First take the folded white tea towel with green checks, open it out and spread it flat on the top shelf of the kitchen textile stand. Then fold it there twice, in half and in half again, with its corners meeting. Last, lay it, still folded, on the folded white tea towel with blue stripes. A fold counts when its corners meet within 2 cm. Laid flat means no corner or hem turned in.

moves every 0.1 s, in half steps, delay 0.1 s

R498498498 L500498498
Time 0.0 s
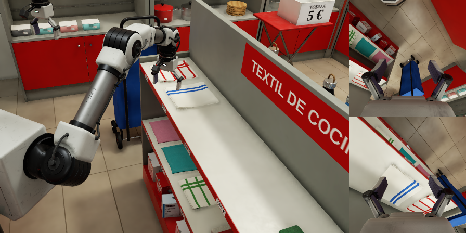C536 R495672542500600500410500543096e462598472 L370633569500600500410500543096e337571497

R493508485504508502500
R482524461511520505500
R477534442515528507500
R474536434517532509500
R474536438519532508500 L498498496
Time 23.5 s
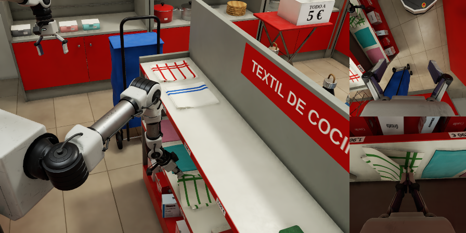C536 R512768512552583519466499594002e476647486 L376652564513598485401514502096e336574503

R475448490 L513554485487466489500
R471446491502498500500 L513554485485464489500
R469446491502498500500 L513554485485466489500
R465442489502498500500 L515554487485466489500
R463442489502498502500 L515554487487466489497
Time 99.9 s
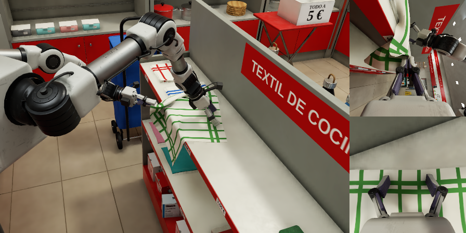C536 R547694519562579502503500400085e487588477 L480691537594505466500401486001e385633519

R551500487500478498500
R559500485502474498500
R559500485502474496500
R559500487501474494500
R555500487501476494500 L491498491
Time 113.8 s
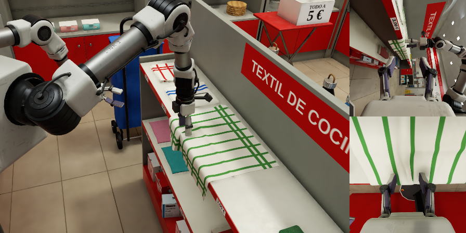C536 R514693499505600502535500406060e494570462 L446687539594505466500401485060e376611532

R502502498
R502502498500500498506
R504502500
R504502502
R504500502
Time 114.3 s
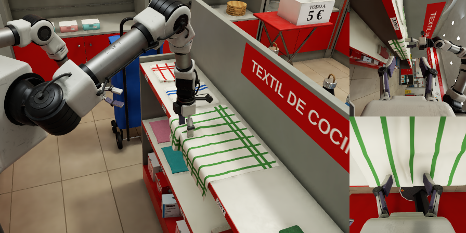C536 R515694499505600502535500406074e495571462 L446687539594505466500401485060e376611532

R506500501
R506500501
R504500502
hold
hold
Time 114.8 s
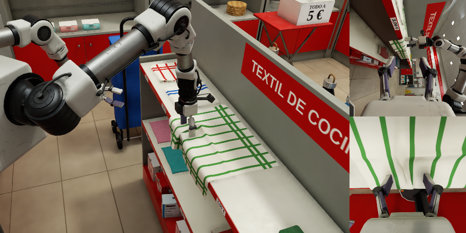C536 R517694500505600502535500406075e495572462 L446687539594505466500401485060e376611532

R498500498
hold
hold
hold
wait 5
R498502498502500500504
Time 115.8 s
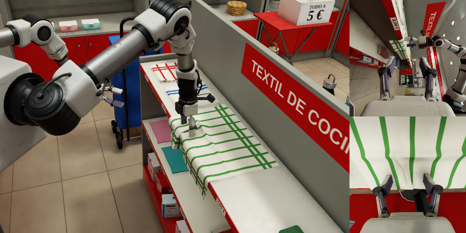C536 R517694500505600502535500406075e495572462 L446687539594505466500401485060e376611532

R498504498
R496504498500500500504
R496504498
R494502497500500500504
R494504497
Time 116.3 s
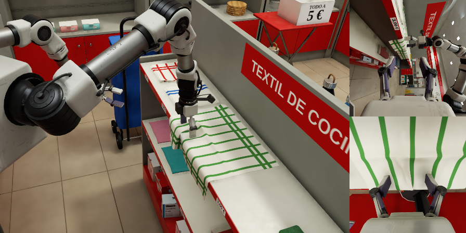C536 R517695500505600502535500406087e496573462 L446687539594505466500401485060e376611532

R494502497500500500503
R491504495
R491504495502500500503
R492504497
hold
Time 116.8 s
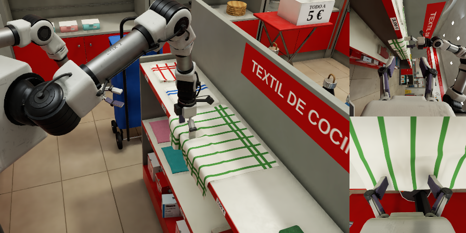C536 R516696500505600502535500406094e495573463 L446687539594505466500401485060e376611532

R496502498500500500500
hold
hold
hold
hold
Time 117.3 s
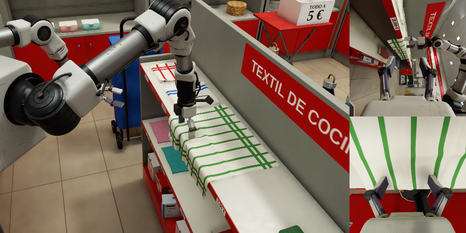C536 R516696500505600502536500407094e495573463 L446687539594505466500401485060e376612532

hold
hold
hold
hold
hold
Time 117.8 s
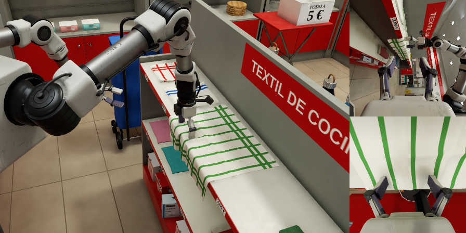C536 R516696500505600502536500407094e495573463 L446687539594505466500401485060e376612532

hold
hold
hold
R496494498e498500504 L498490498e498498500
R496478498e498484504 L498476498e498484500
R498460498e498466504 L498458498e498466500
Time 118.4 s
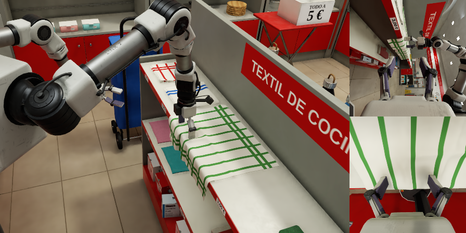C536 R516695500505600502535500407093e495572463 L446685539594505466500401485060e376610532

R498442498e500452502 L496444498e498452500
R496436496e498448500 L496438498e500448500
R496444496e498454502 L496444498e500454500
R498452498e498460504 L498452498e498462500
R498462498e499468508 L498462498e498470502
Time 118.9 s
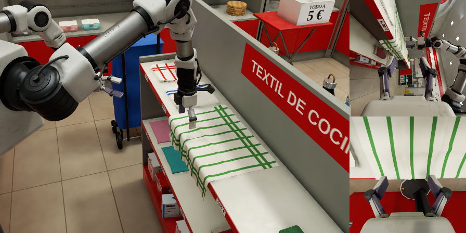C536 R516682499505600502535500406093e495559462 L445672539594505466500401485060e376597532

R498474500e499478510 L498476500e496484502
hold
hold
hold
hold
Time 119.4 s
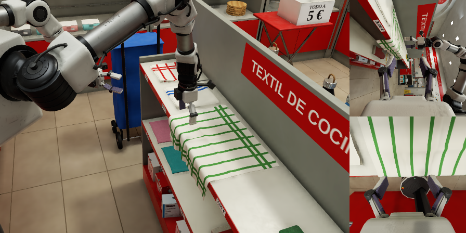C536 R516679500505600502535500406093e495556463 L446669539594505466500401486060e376594532

hold
R495490490502514502500
R492486483505530506497
R490482479505538510500
R490484475503538512500
R492486475501538512495
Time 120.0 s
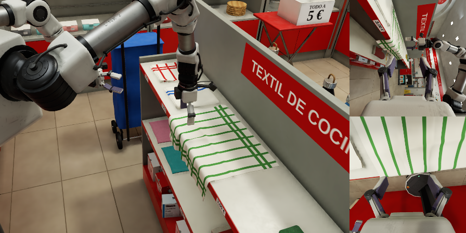C536 R515678497502600504520504402093e497554459 L446669539594505466500401485060e376594532

R491490473499538514500
R493490470499536516495
R493490468499536516497
R493492467502536518500
R493494467500536520500
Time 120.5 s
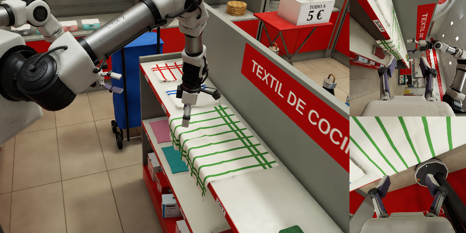C536 R514675491490599506485505401085e504553448 L446669539594505466500401485060e376594532

R493496465500534522500
R493496465500532522496
R493496463502530524500
R492498461502528526500
R492500459503528528500
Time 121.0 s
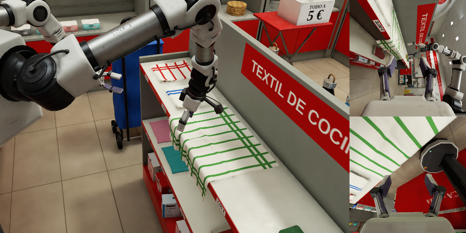C536 R513675482474596513457500409081e513556433 L446669539594505466500401485060e376594532

R492502459505526530500
R492502459507526532500
R492504457507524532496
R492504455509522531500
R492506455511522531500
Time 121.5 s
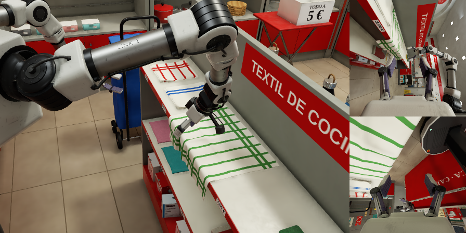C536 R512676473454585525440491421077e520565414 L446669539594505466500401485060e375594532

R494506456513522531500
R494506456515520531500
R494506456515520531500
R494508456517520531497
R494508456517522529500
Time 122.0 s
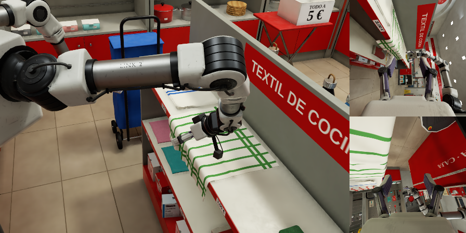C536 R511678463441569542431483430077e523576399 L446669539594505466500401485060e375594532

R494508454518522526496
R496508452518524526500
R496510452518524524500
R498512452518526522500
R497514450518528520497
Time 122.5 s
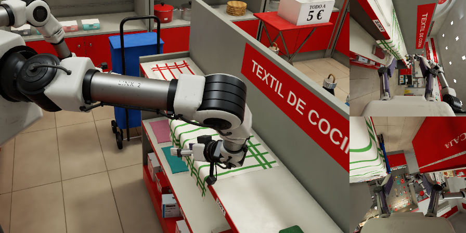C536 R511681453438547563423476441073e522588383 L446669539594505466500401485060e375594532

R501516448516532519500
R503518445514534517500
R503522445509536513500
R501524446505538510496
R501526450501540508500
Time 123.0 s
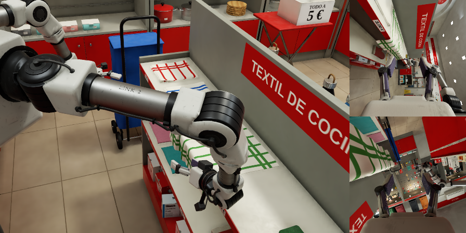C536 R512686440452529583413470460070e521595379 L446669539594505466500401485060e375594532

R503526449497540508500
R504530453495538507500
R504532455491538507497
R504534457489538509500
R506534459489538509500
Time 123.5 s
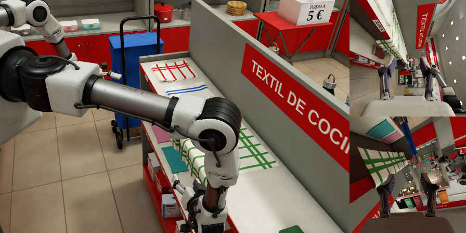C536 R514695427483530594407463495063e521601382 L446669539594505466500401485060e375594532

R507534463491538509500
R509536467491538509494
R517542470494538505500
R528550473498538496496
R543554484505534488500
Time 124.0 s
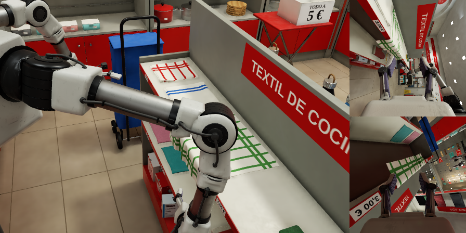C536 R517704418511536593413459526054e521614397 L446669539594505466500401485060e375594532

R550552493513530485500
R534534501513520487500
R512512503
hold
hold
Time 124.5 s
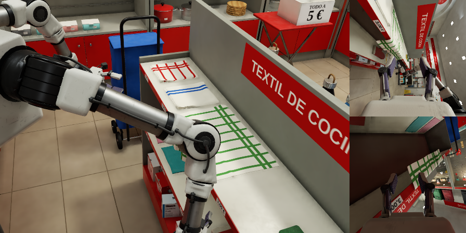C536 R526713417529528592415464538052e516631408 L446669539594505466500401485060e375594532

hold
hold
hold
R498498504
hold
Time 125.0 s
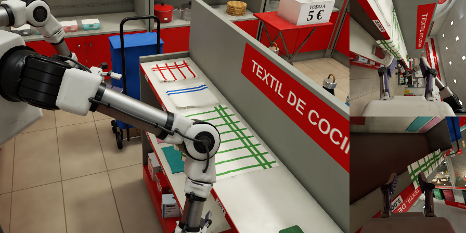C536 R526713417529528591415464539052e516631408 L446669539594505466500401485060e375594532

R498498502
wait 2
R504502520502498498496
R510506541501498494492
R515508555503496492500
R515508555503498492496
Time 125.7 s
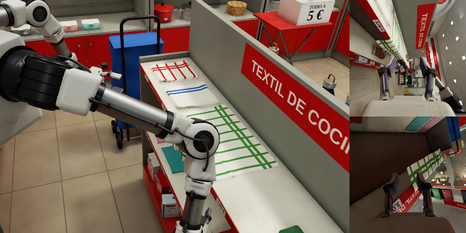C536 R527714421529527592414465537044e515631410 L446669539594505466500401485060e375594532

R515508553503498492500
R512508549503498492500
R509504531
R501500514
hold
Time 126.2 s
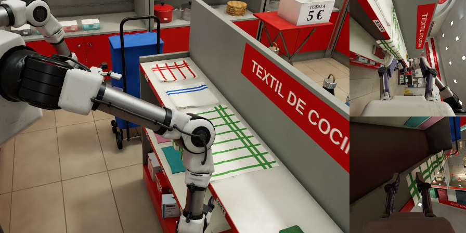C536 R531716433528523593411470534040e513634418 L446669539594505466500401485060e375594532

hold
hold
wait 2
R498498496
hold
hold
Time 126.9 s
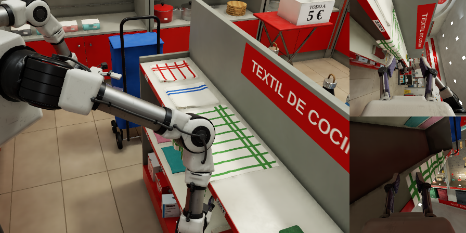C536 R531716433528523593411470535040e513633417 L446669539594505466500401485060e375594532

hold
R498498500500500500460
hold
hold
hold
hold
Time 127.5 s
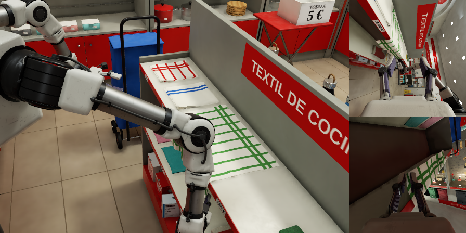C536 R531716433528523593411470535001e513634417 L446669539594505466500401485060e375594532

hold
hold
hold
R498496498
hold
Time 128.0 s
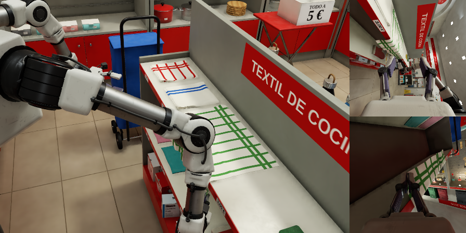C536 R531716433528523593411470535002e513634417 L446669539594505466500401485060e375594532

hold
hold
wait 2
R494498499500500502500
R484492497503500514500
R471484495507500528500
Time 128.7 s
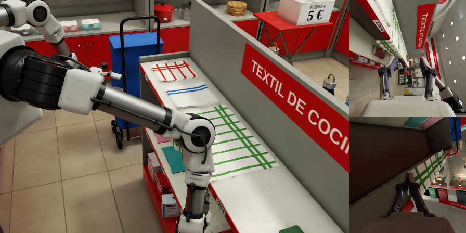C536 R530716433528523593412467535002e514633417 L446669539594505466500401485060e375594532

R465478495509502535500
R465478495509502537500
R470476497510502539500
R472476499510502539500
R474474500510504539500
